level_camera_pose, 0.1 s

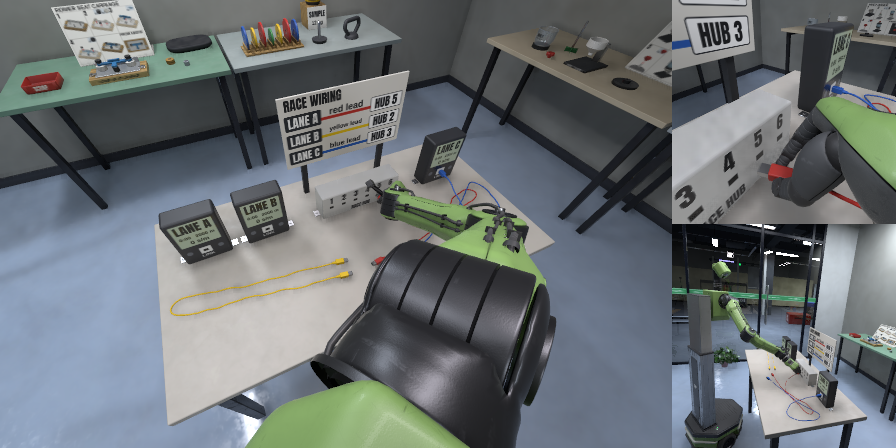R 157 694 663, -31 84 43, 72 -9 69, 4, tips 12 32 124, 16 58 126, 7 44 66, -10 42 59. Base. Head -54 52. Camera 765, 0 78 62, 100 0 0
R539673416469584543572491569004t500500500i500500500m500500500r500500500 B500500500 E500500

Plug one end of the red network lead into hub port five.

R538673413464586537560490579000t501505499i501494498r500500499
